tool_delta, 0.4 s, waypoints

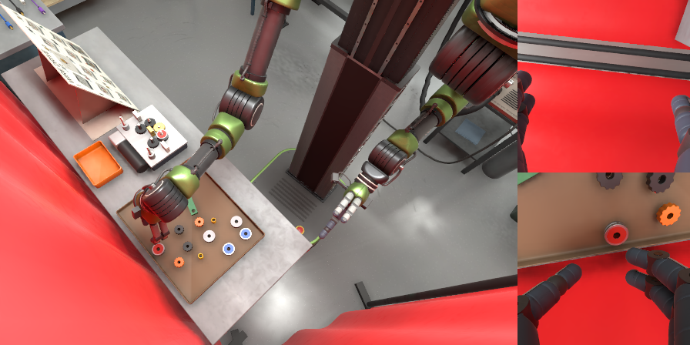R -240 900 245, -15 95 -26, 66 -9 -74, 41, tips 0 -30 145, 12 29 147, -12 28 147. L 240 786 234, -66 -7 -75, -5 100 -5, 126, tips 0 75 145, 12 -74 147, -12 -74 147. Base. Camera 1857, 6 90 43, 100 -7 0

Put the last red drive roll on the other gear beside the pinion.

R488525539502535450501t500500500i500500500m500499500 L500500500499500500500i500500500m500500500 B500500500
